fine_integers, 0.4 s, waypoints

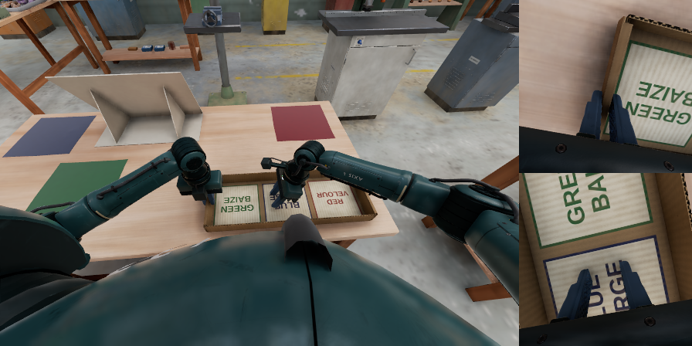R 431 21 17, -8 34 -94, 97 24 0, 36. L 377 221 35, 1 -1 -100, 24 -97 1, 11. Base. Head 10 52. Camera 102 13 564, 61 11 -79, 17 -98 0
43127,2065,1744,-17482,-22412,-3208,3619,37672,22068,3469,31068,3851,138,1083,0,0,0,1751,9074

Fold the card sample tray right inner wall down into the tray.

43049,1977,855,-17516,-22425,-3135,3618,37667,22080,2787,31196,3835,41,37,10,3,1,1728,9067
